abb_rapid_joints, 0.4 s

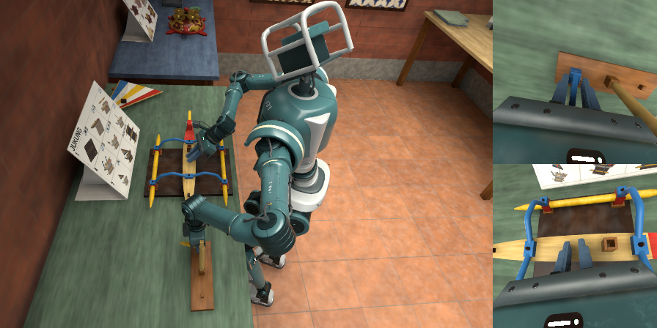R joints 68 13 -96 115 -154 75 -107, 398 100 93, 55 40 -73, 58 -81 0, 15. L joints 66 111 -97 133 -102 65 -131, 198 428 55, -6 -2 -100, -44 90 1, 24. Torso joints 393. Base. Camera -71 985 1062, 18 -69 -70, -94 -34 9
T_ROB_R: MoveAbsJ [68.4,12.9,-95.5,115.2,-154.2,74.8,-106.5], vmax, fine, tool0;
T_ROB_R: g_MoveTo 14.7;
T_ROB_L: MoveAbsJ [66.1,111.2,-97.2,132.7,-101.5,65.4,-130.6], vmax, fine, tool0;
T_ROB_L: g_MoveTo 24.3;
Set_torso [393.4];
Set_base [0.0,0.0,0.0];

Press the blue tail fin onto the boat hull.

T_ROB_R: MoveAbsJ [68.1,12.9,-95.9,114.5,-153.8,74.4,-106.8], vmax, fine, tool0;
T_ROB_R: g_MoveTo 14.8;
T_ROB_L: MoveAbsJ [66.3,111.3,-97.1,132.3,-100.7,65.3,-131.3], vmax, fine, tool0;
T_ROB_L: g_MoveTo 0.3;
